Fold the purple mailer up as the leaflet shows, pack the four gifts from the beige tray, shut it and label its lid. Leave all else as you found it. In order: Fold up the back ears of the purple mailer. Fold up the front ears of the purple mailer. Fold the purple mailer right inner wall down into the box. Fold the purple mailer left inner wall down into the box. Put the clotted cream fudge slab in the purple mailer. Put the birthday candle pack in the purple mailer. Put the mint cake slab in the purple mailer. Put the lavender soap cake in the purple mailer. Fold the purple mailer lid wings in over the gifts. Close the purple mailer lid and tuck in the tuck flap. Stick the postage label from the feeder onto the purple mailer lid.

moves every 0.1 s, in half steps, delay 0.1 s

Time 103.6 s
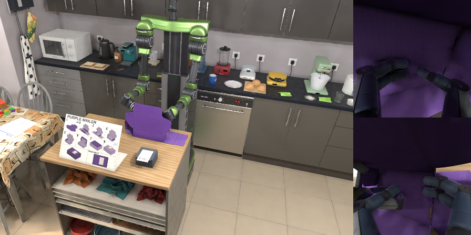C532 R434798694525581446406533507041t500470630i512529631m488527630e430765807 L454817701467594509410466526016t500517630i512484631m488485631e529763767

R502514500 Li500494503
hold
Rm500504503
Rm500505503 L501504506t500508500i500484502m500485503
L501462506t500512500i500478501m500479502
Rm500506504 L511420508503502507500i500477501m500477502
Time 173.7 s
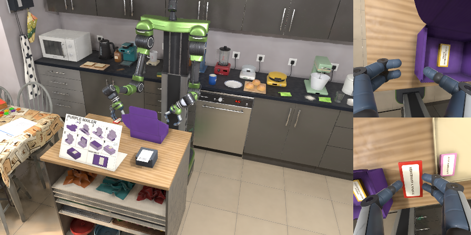C532 R395790704498599490408502539039t500471645i512528646m488528646e419760790 L493788688473593473407483533040t500529629i512472631m488472630e538765778

R631482510502494498500
R631482500504496499500
R630486494506496499500
R628490483509496498500
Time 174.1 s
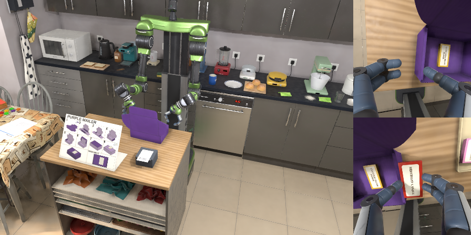C532 R417788706498600491407502537039t500471645i512528646m488528646e426762795 L493788688473593473407483533040t500529629i512472631m488472630e538765778

R628496475511494498500
R626500462511494498500
R619506457509494498500
R596508458507496497500
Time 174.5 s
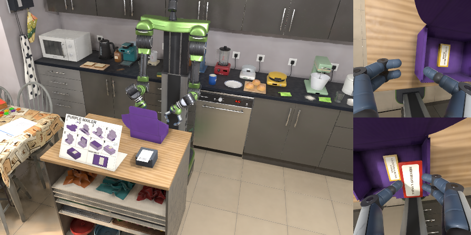C532 R438787702499600497406500534039t500471645i512528646m488528646e431761790 L493788688473593473407483533040t500529629i512472631m488472630e538765778

R568508467
R538504481502498498500
R518502493t500510498i500492499m500492499
Rt500507498i500494499m500493499
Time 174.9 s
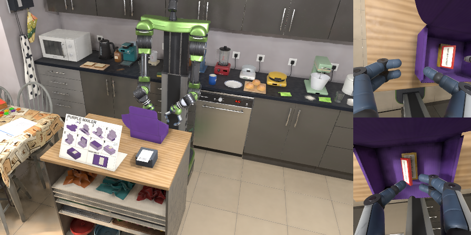C532 R452788696500600500405499532022t500481643i512520645m488520645e434759784 L493788688473593473407483533040t500529629i512472631m488472630e538765778

R497498504t500498503i500500502m500500502
Rt500497503i500500502m500500502
Rt500498503i500500502m500500502
Rt500502501i500497501m500497501
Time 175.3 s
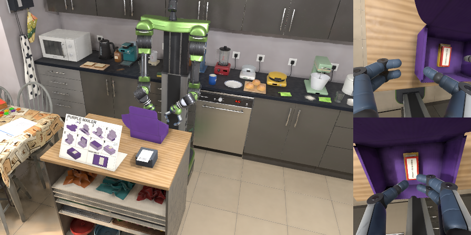C532 R452788695500600500405500532017t500483644i512518646m488517646e434759783 L493788688473593473407483533040t500529629i512472631m488472630e538765778

Rt500503501i500496501m500496501
Rt500504500i500496500m500496500
Rt500504500i500495500m500495500
Rt500505500i500494500m500494500
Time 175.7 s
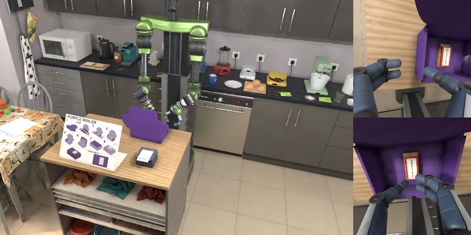C532 R452788695500600500405500532011t500485645i512514647m488514647e434759783 L493788688473593473407483533040t500529629i512472631m488472630e538765778

Rt500504500i500495500m500495500
Rt500504500i500495500m500495500
R495500503500502500500t500497500i500502500m500503500
R456500514500514500500t500488500i500512500m500512500
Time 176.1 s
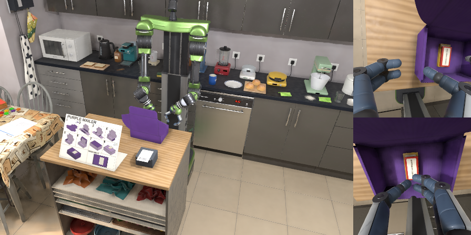C532 R452788696500600500405500532001t500490645i512509647m488508647e434759783 L493788688473593473407483533040t500529629i512472631m488472630e538765778

R405500528500530500500t500479500i500521500m500521500
R362498537500542500500t500475500i500525500m500525500
R341498541500548500500t500476500i500525500m500526500
R335500540500550502500
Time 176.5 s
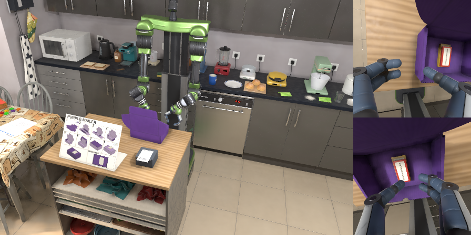C532 R440788698500600500410500544036t500472646i512525647m488525647e431761788 L493788688473592473407482533040t500529629i512472631m488472630e538765778

R334500536500550502500t500491500
R334498532500550502500
R335498530500550502500
R333498527500550502500
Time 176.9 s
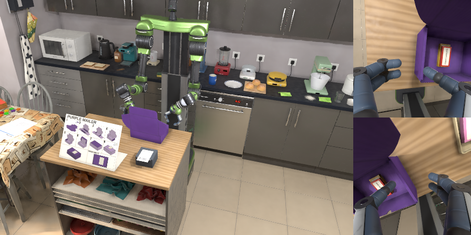C532 R412788704501600500427500568068t500456646i512542647m488543647e425762793 L493788688473593473407483533040t500529629i512472631m488472630e538765778

R332498525500550502500i500501500
R332498523500548502500
R332498521502548502500
R331500519502548502500
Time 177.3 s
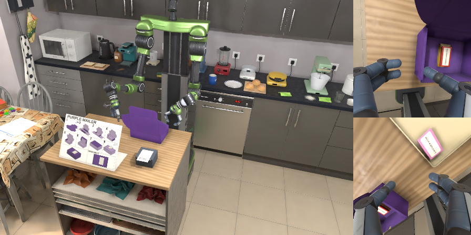C532 R383788708501600500449501586069t500456646i512543647m488543647e418761793 L493788688473593473407483533040t500529629i512472631m488472630e538765778

R332500515500550502500
R332498513500550502500
R332498511500548502500
R331500507500548502500
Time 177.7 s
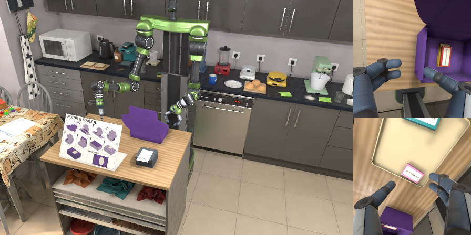C532 R355789710501600500476500597069t500456646i512543647m488543647e407757789 L493788688473593473407483533040t500529629i512472631m488472630e538765778

R334500503500546502500
R359500502499540504500
R392498500499530504500
R437498499499520504500
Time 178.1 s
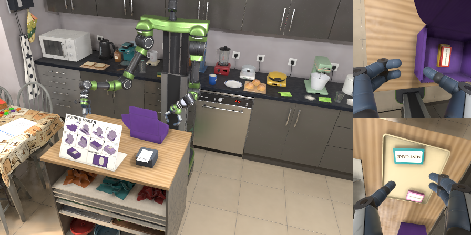C532 R327789711501600500502500600069t500456646i512543647m488543647e392749784 L493788688473593473407483533040t500529629i512472631m488472630e538765778

R472496498
hold
hold
hold
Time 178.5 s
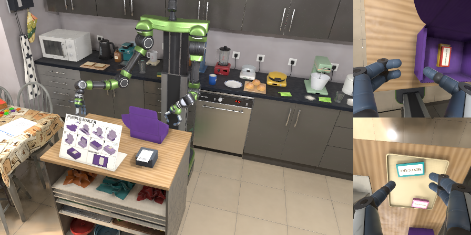C532 R319789711500600500511500599069t500456646i512543647m488543647e388745782 L493788688473593473407483533040t500529629i512472631m488472630e538765778

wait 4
R504498501
hold
hold
R502498500
hold
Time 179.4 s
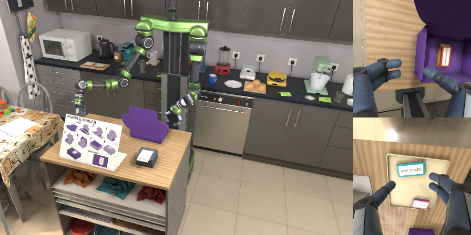C532 R319789711499600500511500599069t500456646i512543647m488543647e388745782 L493788688473593473407483533040t500529629i512472631m488472630e538765778

hold
R504526501t500493500i500507500m500507500
R504556499t500485500i500515500m500515500
R505580497t500478500i500522500m500522500
R505586497t500481500i500519500m500519500
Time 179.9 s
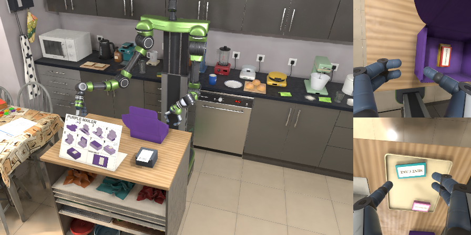C532 R319795710500600500511500599088t500447646i512552647m488552647e389746782 L493788688473593473407483533040t500529629i512472631m488472630e538765778

R504588499i500512499
R504586501
R504566501
R502544502
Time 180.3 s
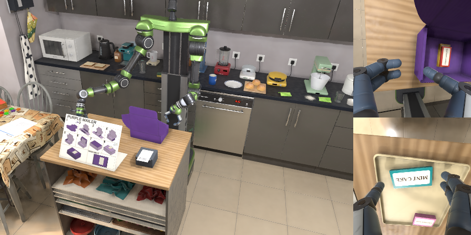C532 R319810710500600500511500599119t500431646i512567647m488568647e389746782 L493788688473593473407483533040t500529629i512472631m488472630e538765778

R502520500
hold
hold
hold
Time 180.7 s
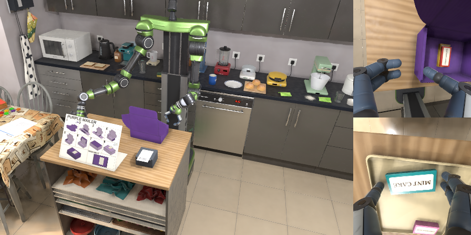C532 R319814710499600500511500599120t500431646i512568646m488568647e388745781 L493788688473593473407483533040t500529629i512472631m488472630e538765778

Rt500503500i500495500m500497500
Rt500504499m500496499
R502498502t500504500i500495500
Rt500504500i500495500m500496500
Rt500505500i500495500m500495500
Ri500495500m500494500
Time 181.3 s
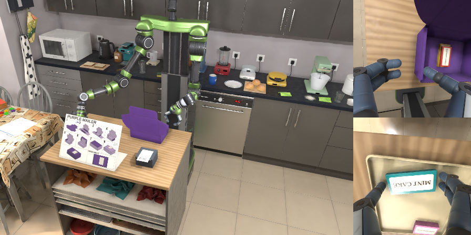C532 R319814710499600500511500599110t500435646i512562646m488564646e388745781 L493788688473593473407483533040t500529629i512472631m488472630e538765778

Rt500504500i500494500
Rt500505500i500494500m500494500
Rt500505500i500494500m500494500
Rt500499500i500499500m500494500
Rt500499500m500494500
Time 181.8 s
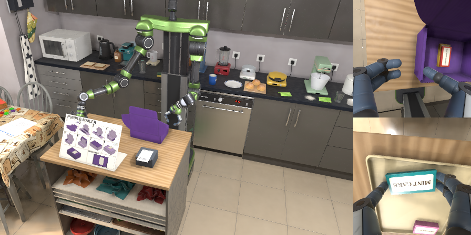C532 R319814710499600500511500599097t500442645i512556646m488557646e388745781 L493788688473593473407483533040t500529629i512472631m488472630e538765778

Rt500506501i500495501m500496501
Rt500514501i500491501m500494501
Rt500518501i500488501m500490501
Ri500487501m500489501
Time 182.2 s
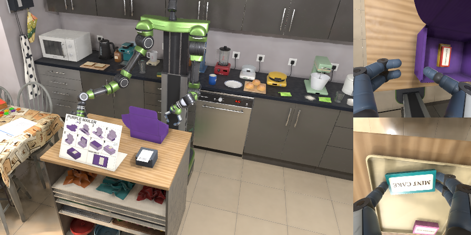C532 R319814710499600500511500599096t500442646i512555646m488555646e388745781 L493788688473593473407483533040t500529629i512472631m488472630e538765778

Rm500488501
hold
R504492503
R502456500
R506414501500498500500
R528392502500492500500
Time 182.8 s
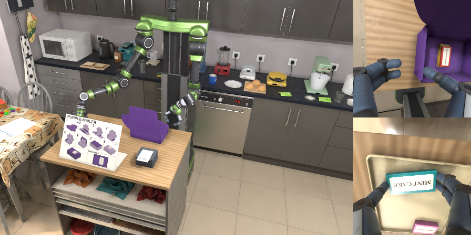C532 R319812710500600500511500599095t500443646i512555646m488555646e388745782 L493788688473593473407483533040t500529629i512472631m488472630e538765778

R558396504500484500500
R591420504500476500500
R613444505500470498500
R628462504500466498500
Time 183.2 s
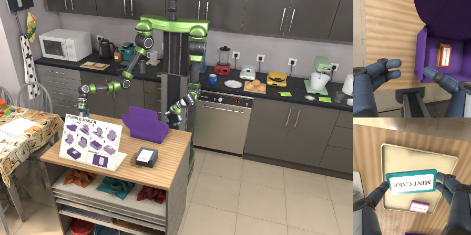C532 R327796710499600500504501600095t500443646i512555646m488555646e393749784 L493788688473593473407483533040t500529629i512472631m488472630e538765778

R633470500500462498500
R633474498500462498500
R635476497500462498500
R636480495500462498500
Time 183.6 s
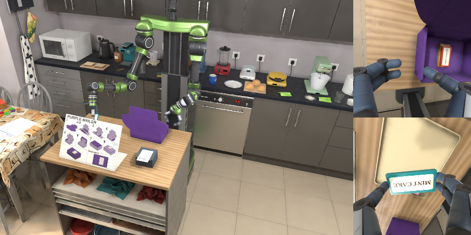C532 R348790710499600499483501599095t500443646i512555646m488555646e404756788 L493788688473593473407483533040t500529629i512472631m488472630e538765778

R636484493500460498500
R637488491500460498500
R635494491500460500500
R635496489500460500500
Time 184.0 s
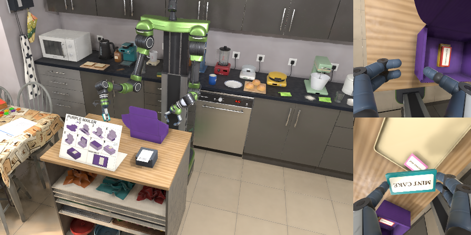C532 R370787709500600499462500592095t500443646i512555646m488555646e413759791 L493788688473593473407483533040t500529629i512472631m488472630e538765778

R635498489500460498500
R635498487500462498500
R633500486500462498500
R632500484500460498500
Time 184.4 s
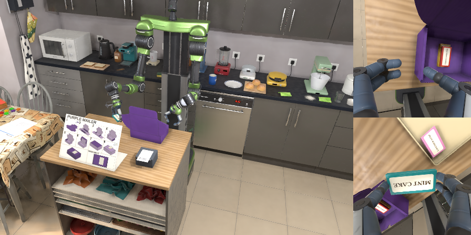C532 R393787707500600500442500581095t500443646i512555646m488555646e421761793 L493788688473593473407483533040t500529629i512472631m488472630e538765778

R632502482500460498500
R632502482500460498500
R632504482500462498500
R633502480500462498500
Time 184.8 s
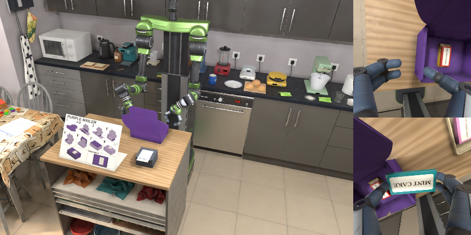C532 R415788704500600500425500566095t500443646i512555646m488555646e426762793 L493788688473593473407483533040t500529629i512472631m488472630e538765778

R631502476500460500500
R630500473500460500500
R626498473498462498500
R605498476498468498500
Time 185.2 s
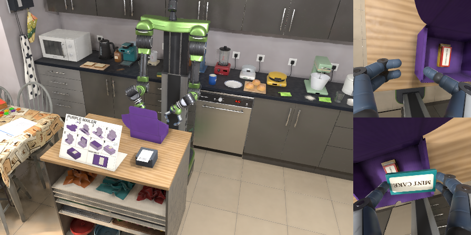C532 R437788699499600500412499547095t500443646i512555646m488555646e431761789 L493788688473593473407483533040t500529629i512472631m488472630e538765778

R577496483498476498500
R545496491
hold
hold
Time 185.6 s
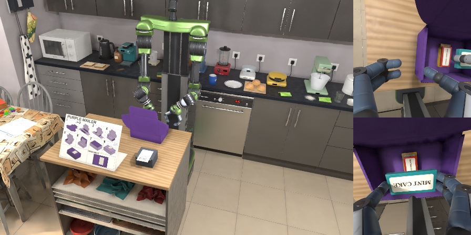C532 R452788696500600500405500532095t500443646i512555646m488555646e434759784 L493788688473593473407483533040t500529629i512472631m488472630e538765778

hold
hold
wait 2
R497500504
hold
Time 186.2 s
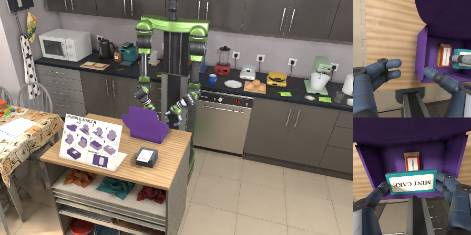C532 R453788696500600500405500532095t500443646i512555646m488555646e435759784 L493788688473593473407483533040t500529629i512472631m488472630e538765778

hold
hold
hold
R499534504
R499572504
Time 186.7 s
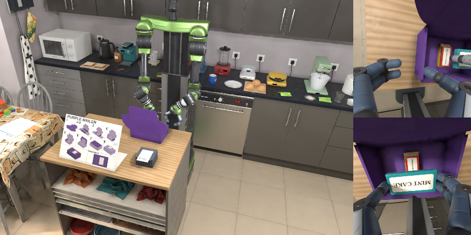C532 R452788696500600500405500532095t500443646i512555646m488555646e434759784 L493788688473593473407483533040t500529629i512472631m488472630e538765778

R499600506500502500500
R499602504
R501582506
R501552504
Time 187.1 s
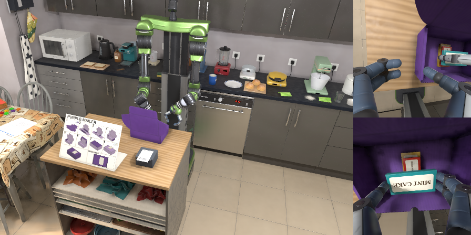C532 R452802696500600500405500533095t500443646i512555646m488555646e434760787 L493788688473593473407483533040t500529629i512472631m488472630e538765778

R502524502
R500508502
R500502502
hold
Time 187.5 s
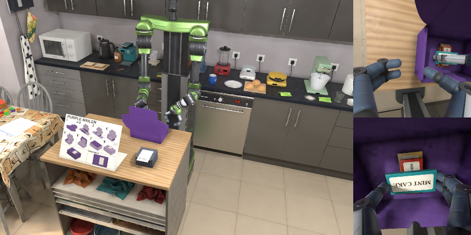C532 R453809696500600500405500533095t500443646i512555646m488555646e434761788 L493788688473593473407483533040t500529629i512472631m488472630e538765778

hold
Rt500508501i500493501m500494501
Rt500501500i500500501m500500501
Rt500498500i500502500m500502500
Rt500497500i500502500m500502500
Rt500496500i500503500m500503500
Rt500495500i500505500m500505500
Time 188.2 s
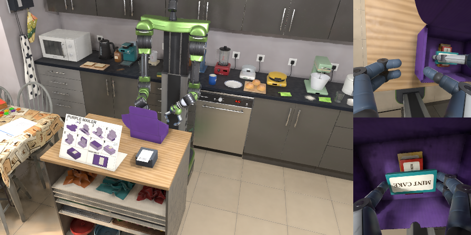C532 R452809696500600500405500533100t500441645i512557647m488558646e434761788 L493788688473593473407483533040t500529629i512472631m488472630e538765778

Rt500497500
hold
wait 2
R500472502
R497424504500502500500
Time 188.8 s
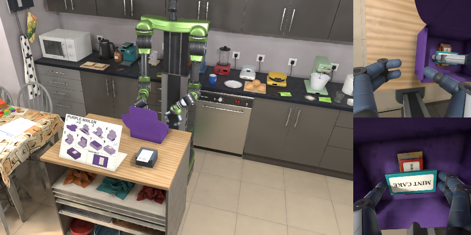C532 R452809696500600500406500533108t500437645i512562647m488562647e434761788 L493788688473593473407483533040t500529629i512472631m488472630e538765778

R478394510500512500500
R444394523500530500500
R409420537502548500500
R381450545502564500500
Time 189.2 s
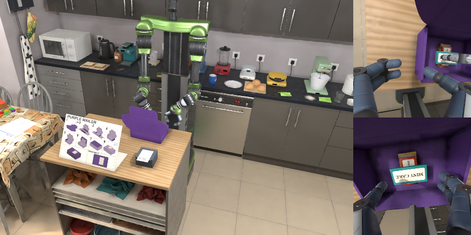C532 R449795697500600499408501539108t500437645i512562647m488562647e434761788 L493788688473593473407483533040t500529629i512472631m488472630e538765778

R364472548502572500500
R356486546500576500500
R355492540500576502500
R354496536500576502500
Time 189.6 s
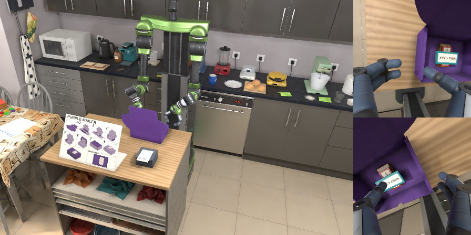C532 R428789705501600500430501571108t500437645i512562647m488562647e430763797 L493788688473593473407483533040t500529629i512472631m488472630e538765778

R353498531502576502500
R350500527502576502500
R349502522502576502500
R349504520500576502500
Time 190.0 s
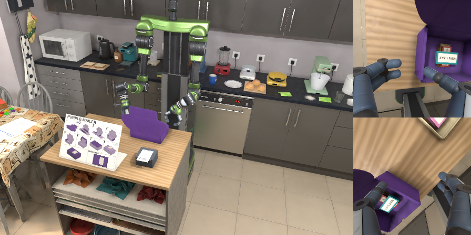C532 R403788710501600500467500594108t500437645i512562647m488562647e427764801 L493788688473593473407483533040t500529629i512472631m488472630e538765778

R348504516500576502500
R349504510500574502500
R364502505502566502500
R392500500501552504500
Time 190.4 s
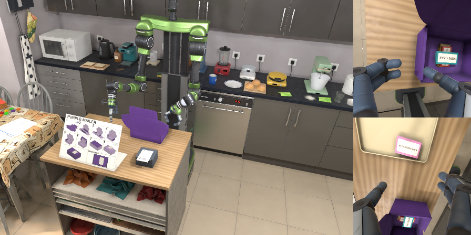C532 R377789712502600500511500599108t500437645i512562647m488562647e422763799 L493788688473593473407483533040t500529629i512472631m488472630e538765778

R429500500501534504500
R463500501500518502500
hold
R498498502500502502500
